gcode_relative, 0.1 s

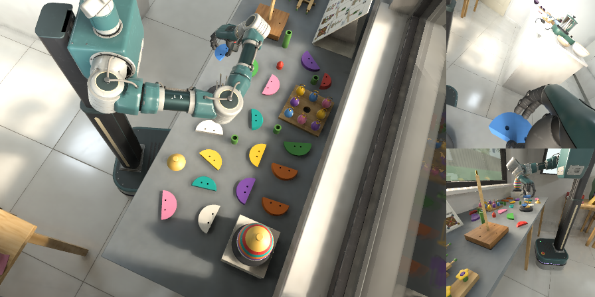R 367 215 964, -11 0 -99, -84 54 9, 40, tips 15 19 124, 24 74 125, 6 74 125, -10 42 58, -22 41 53. Base. Camera 384 -652 2061, 1 38 -93, 100 6 4

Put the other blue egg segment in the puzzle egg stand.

G91 G1 X-0.6 Y-8.7 Z15.8 A-0.2 B-0.1 C0.9 S25.0
